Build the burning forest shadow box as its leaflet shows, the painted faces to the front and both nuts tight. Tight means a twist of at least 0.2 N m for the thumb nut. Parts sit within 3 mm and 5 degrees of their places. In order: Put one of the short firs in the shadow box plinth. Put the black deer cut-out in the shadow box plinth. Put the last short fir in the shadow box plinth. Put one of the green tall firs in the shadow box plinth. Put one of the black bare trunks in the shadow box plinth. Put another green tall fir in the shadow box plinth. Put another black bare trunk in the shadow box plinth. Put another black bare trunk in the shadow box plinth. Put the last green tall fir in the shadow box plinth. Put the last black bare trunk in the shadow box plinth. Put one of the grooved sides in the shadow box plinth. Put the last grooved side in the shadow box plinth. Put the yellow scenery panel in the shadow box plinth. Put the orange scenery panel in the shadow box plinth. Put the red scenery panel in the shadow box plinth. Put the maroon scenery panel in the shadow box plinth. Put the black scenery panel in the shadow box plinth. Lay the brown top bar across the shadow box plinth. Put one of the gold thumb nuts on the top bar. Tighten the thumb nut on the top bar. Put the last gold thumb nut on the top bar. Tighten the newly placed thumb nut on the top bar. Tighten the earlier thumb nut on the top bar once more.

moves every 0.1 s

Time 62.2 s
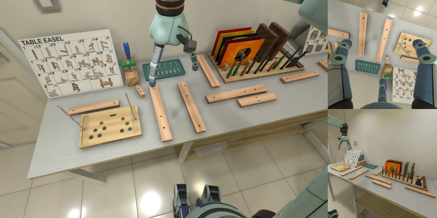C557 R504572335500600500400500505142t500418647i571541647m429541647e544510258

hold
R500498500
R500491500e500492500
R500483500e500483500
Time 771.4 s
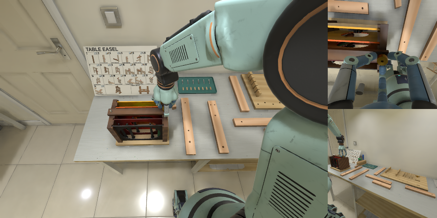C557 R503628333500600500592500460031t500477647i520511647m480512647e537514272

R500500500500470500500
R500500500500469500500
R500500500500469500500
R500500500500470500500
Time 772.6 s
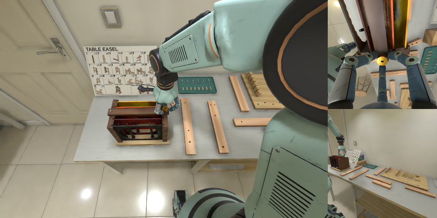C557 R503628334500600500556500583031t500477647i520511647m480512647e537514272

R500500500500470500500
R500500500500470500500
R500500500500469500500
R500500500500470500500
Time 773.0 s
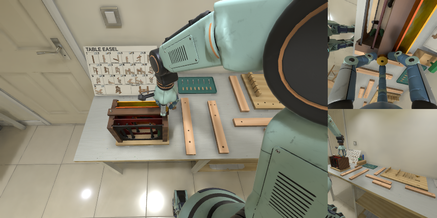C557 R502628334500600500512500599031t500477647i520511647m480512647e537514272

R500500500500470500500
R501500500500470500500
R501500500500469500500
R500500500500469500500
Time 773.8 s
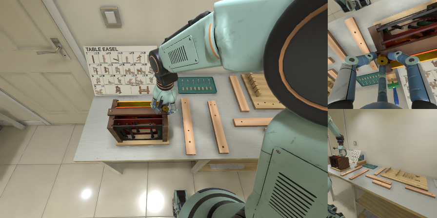C557 R502628334501600501428500570031t500477647i520511647m480512647e537514272

R500500500500472500500
R500500500500483500500
hold
hold
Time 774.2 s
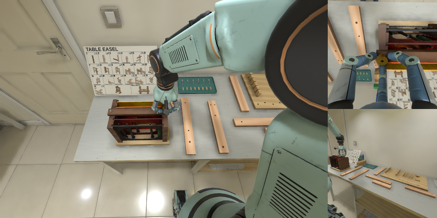C557 R502628334500600501412500548031t500477647i520511647m480512647e537514272

R500500500500500500500
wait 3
Rt500505500i496498500m504497500
hold
Rt500505500i496498500m504497500
Rt500501500i499500500m505497500
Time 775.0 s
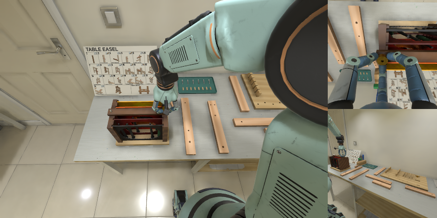C557 R502628334500600501412500548024t500480647i518510647m483510647e537514272

Rt500502499i499499499m501499499
Rt500505498i494496497m505497497
Rt500506498i493496497m506497497
Rm506497497
hold
Rt500505498
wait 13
R500500500500504500500
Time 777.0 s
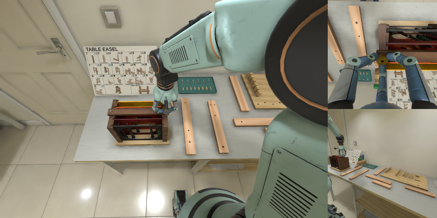C557 R502628334500600501412500548022t500481647i517510646m484509646e537514272

R500500500500518500500
R500500500500532500500
R500500500500539500500
R500500500500540500500
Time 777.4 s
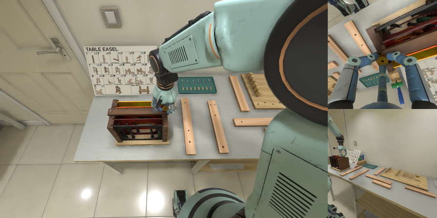C557 R502628334501600501439500579022t500481647i517509646m484510646e537514272

R500500500500539500500t500506498i492496497m506495497
R500500500500540500500t500507497i491496496m507494496
R500500500500540500500
R500500501500540500500m508494496
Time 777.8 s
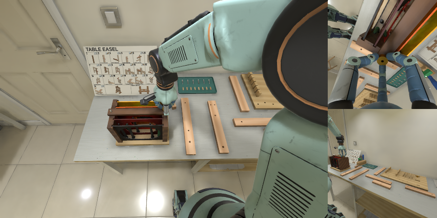C557 R502628334501600500501500600021t500482647i517509646m484510646e537514272

R500500501500539500500i491496496
R500500500500540500500
R500500500500540500500
R500500500500540500500
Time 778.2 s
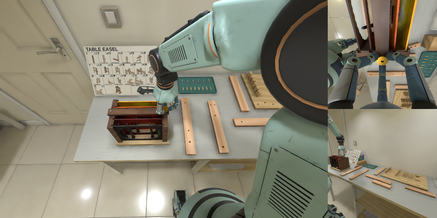C557 R502628334501600499551500586021t500482647i517509646m484509646e537514272

R500500500501539500500
R500500500501540500500
R500500500500539500500
R500500500500540500500
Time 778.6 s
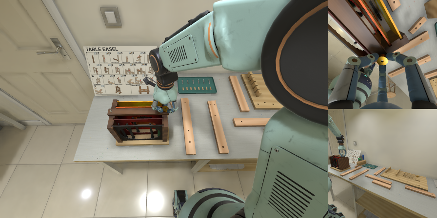C557 R503628333500600499594500535021t500482647i517509646m484509646e537514272

R500500500500540500500
R500500500500539500500
R500500500500540500500
R500500500500539500500
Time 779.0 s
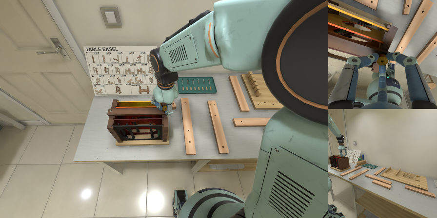C557 R503628333500600499599500484021t500482647i517509646m484509646e537514272

R500500500500536500500
R500500500500522500500
hold
R500500500500501500500t500504498i493498497m505495497
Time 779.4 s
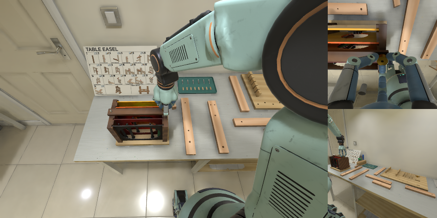C557 R503628333500600499588500452021t500482647i517509646m484509646e537514272

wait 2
Rt500503498i495499498m504497498
Rt500501500i499500500m501499500
Rt500499500i501500500m499501500
Rt500497500i503501500m497502500
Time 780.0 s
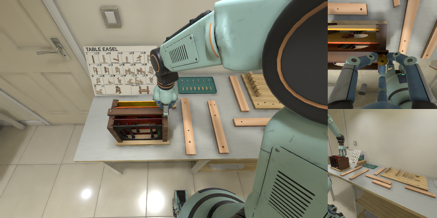C557 R503628333500600499588500452024t500480647i517510647m483510647e537514272

Rt500497500i503502500
hold
Rt500498500i501501500
hold
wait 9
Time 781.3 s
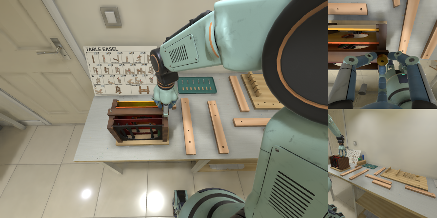C557 R503628333500600499588500452030t500477647i520512646m480511646e537514272

R500500500500497500500
R500500500500486500500
R500500500500475500500
R500500500500470500500
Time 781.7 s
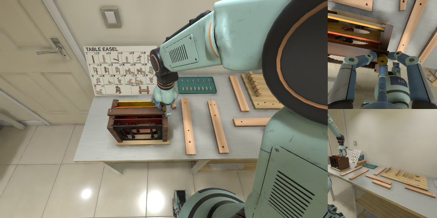C557 R503628333500600499597500475030t500477647i520512646m480511646e537514272

R500500500500469500500
R500500500500469500500
R500500500500469500500
R500500500500469500500
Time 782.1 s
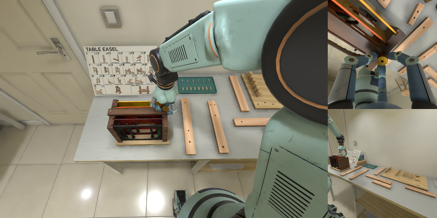C557 R503628333500600499598500522030t500477647i520512646m480511646e537514272

R500500500500470500500
R500500500500469500500
R500500500500469500500
R500500500500469500500
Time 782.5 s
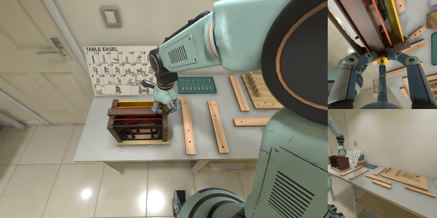C557 R503628334501600500581500558030t500477647i520512646m480511646e537514272

R500500500500469500500
R500500500500469500500
R500500500500470500500
R500500500500470500500
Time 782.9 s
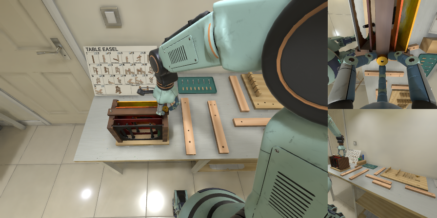C557 R502628334501600500541500591030t500477647i520512646m480511646e537514272

R500500500500470500500
R501500500500469500500
R501500500500469500500
R500500500500469500500
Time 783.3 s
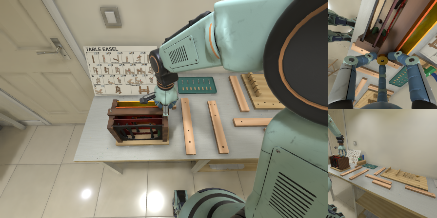C557 R503628334501600500495500600030t500477647i520512646m480511646e537514272

R499500500500470500500
R499500500500470500500
R500500500500470500500
R500500500500469500500
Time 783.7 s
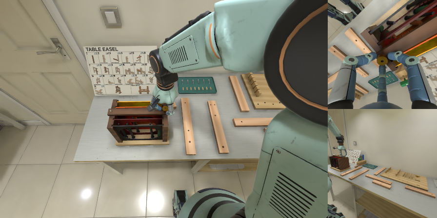C557 R502628334500600501452499588030t500477647i520512646m480511646e537514272

R500500500500469500500
R500500500500469499500
R501500500500469499500
R500500500500472500500
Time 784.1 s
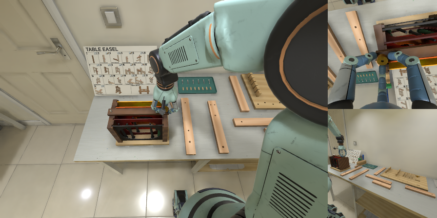C557 R502628334501600501417500556030t500477647i520512646m480511646e537514272

R500500500500483500500
hold
hold
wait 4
Rt500505500i496498500m504498500
